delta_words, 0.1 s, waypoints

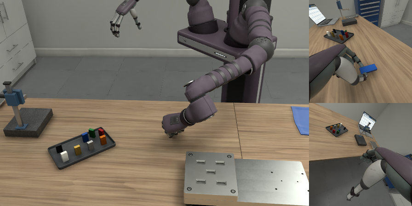R -154 564 1547, 0 100 0, -79 0 -62, 114, tips 15 -24 137, 21 109 141, 4 109 141, -13 110 136, -28 111 118. L 44 813 1057, 6 88 47, 99 0 -12, 8, tips 15 -24 139, 15 -58 140, 7 -37 66, -9 -36 57, -23 -35 52. Camera 849, -3 54 84, 100 5 0

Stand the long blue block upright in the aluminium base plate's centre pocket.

R right 0 tipaway 0 L right 20 up 50 near 40 tipnear 17 tipleft 2 close 8t500493499i500506498m500500501r500500501l500500500
